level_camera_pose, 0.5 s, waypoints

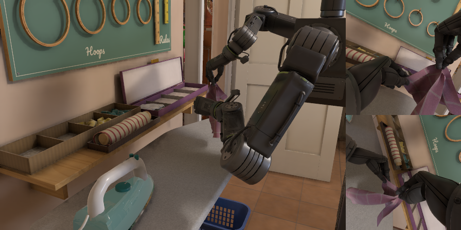R 157 231 1149, -1 94 34, -100 0 -1, 0, tips 11 38 103, 22 40 105, 2 40 106, -10 38 102, -23 40 92. L 113 304 1119, 2 26 97, 95 29 -10, 0, tips 12 -34 106, 18 -44 106, 3 -42 106, -11 -39 103, -23 -40 92. Base. Camera 1366, 0 30 95, 100 0 0
R539558537499594534400500499000t500500500i500500500m500500500r500500500l500500500 L528576530502526597595529490000t500500500i500500500m500500500r500500500l500500500 B500500500

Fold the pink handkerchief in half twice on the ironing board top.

Rt504517492i495491496m502492496r500501500l500501500 Lt503474489i498515494m500508497r500501500l500501500
